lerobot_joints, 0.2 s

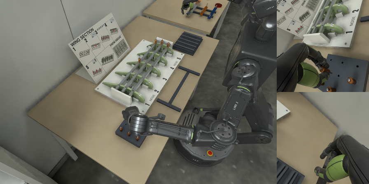R joints 104 84 -90 102 82 -68 20, 474 -445 184, 0 1 -100, 100 -1 0, 11, tips 15 28 125, 15 65 126, 7 43 74, -10 40 66, -22 39 60. L joints 62 84 -60 72 123 -71 -69, 443 522 96, 7 -2 -100, -64 77 -6, 5, tips 15 -37 124, 23 -56 125, 7 -58 125, -9 -41 57, -21 -41 52. Torso joints 379. Base. Camera 239 909 884, 26 -56 -78, -90 -43 0
{"right_j1.pos": 103.8, "right_j2.pos": 83.8, "right_j3.pos": -90.2, "right_j4.pos": 102.0, "right_j5.pos": 82.2, "right_j6.pos": -68.0, "right_j7.pos": 20.4, "right_grip.pos": 12, "right_thumb_x.pos": 15.4, "right_thumb_y.pos": 28.3, "right_thumb_z.pos": 124.7, "right_index_x.pos": 15.3, "right_index_y.pos": 65.4, "right_index_z.pos": 125.6, "right_middle_x.pos": 6.5, "right_middle_y.pos": 43.4, "right_middle_z.pos": 74.4, "right_ring_x.pos": -10.2, "right_ring_y.pos": 40.4, "right_ring_z.pos": 65.6, "right_little_x.pos": -21.6, "right_little_y.pos": 39.1, "right_little_z.pos": 59.7, "left_j1.pos": 61.7, "left_j2.pos": 83.7, "left_j3.pos": -60.2, "left_j4.pos": 72.3, "left_j5.pos": 122.6, "left_j6.pos": -71.0, "left_j7.pos": -69.1, "left_grip.pos": 5, "left_thumb_x.pos": 15.2, "left_thumb_y.pos": -36.6, "left_thumb_z.pos": 123.6, "left_index_x.pos": 23.4, "left_index_y.pos": -56.0, "left_index_z.pos": 125.0, "left_middle_x.pos": 6.5, "left_middle_y.pos": -57.6, "left_middle_z.pos": 124.5, "left_ring_x.pos": -9.5, "left_ring_y.pos": -41.0, "left_ring_z.pos": 57.3, "left_little_x.pos": -21.4, "left_little_y.pos": -40.7, "left_little_z.pos": 52.2, "t1.pos": 379.3, "forward.pos": 0.0, "left.pos": 0.0, "turn_left.pos": 0.0}

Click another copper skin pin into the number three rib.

{"right_j1.pos": 103.8, "right_j2.pos": 83.8, "right_j3.pos": -90.2, "right_j4.pos": 101.9, "right_j5.pos": 82.2, "right_j6.pos": -67.9, "right_j7.pos": 20.4, "right_grip.pos": 11, "right_thumb_x.pos": 15.3, "right_thumb_y.pos": 28.1, "right_thumb_z.pos": 124.7, "right_index_x.pos": 14.9, "right_index_y.pos": 65.4, "right_index_z.pos": 125.6, "right_middle_x.pos": 5.7, "right_middle_y.pos": 44.0, "right_middle_z.pos": 74.1, "right_ring_x.pos": -10.3, "right_ring_y.pos": 40.3, "right_ring_z.pos": 65.4, "right_little_x.pos": -20.8, "right_little_y.pos": 39.2, "right_little_z.pos": 59.3, "left_j1.pos": 66.0, "left_j2.pos": 83.2, "left_j3.pos": -57.1, "left_j4.pos": 74.7, "left_j5.pos": 118.9, "left_j6.pos": -75.5, "left_j7.pos": -62.6, "left_grip.pos": 0, "left_thumb_x.pos": 15.4, "left_thumb_y.pos": -43.9, "left_thumb_z.pos": 121.4, "left_index_x.pos": 22.6, "left_index_y.pos": -52.8, "left_index_z.pos": 123.9, "left_middle_x.pos": 6.3, "left_middle_y.pos": -53.8, "left_middle_z.pos": 122.7, "left_ring_x.pos": -10.5, "left_ring_y.pos": -42.0, "left_ring_z.pos": 56.3, "left_little_x.pos": -21.1, "left_little_y.pos": -40.8, "left_little_z.pos": 52.0, "t1.pos": 379.3, "forward.pos": 0.0, "left.pos": 0.2, "turn_left.pos": 0.0}
